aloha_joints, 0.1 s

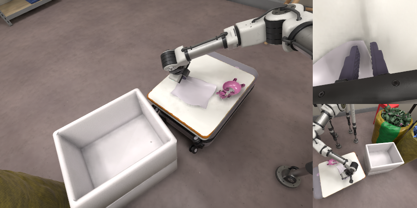R joints 55 79 -112 91 51 -90 41, 754 -195 271, 5 -54 -84, 8 -83 55, 20. Torso joints 198. Camera 405 296 897, 45 -35 -82, -73 -68 -11
[0.952, 1.377, -1.952, 1.592, 0.898, -1.570, 0.710, 0.18, 0.198]

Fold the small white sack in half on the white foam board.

[0.992, 1.375, -1.905, 1.602, 0.956, -1.539, 0.654, 0.21, 0.198]
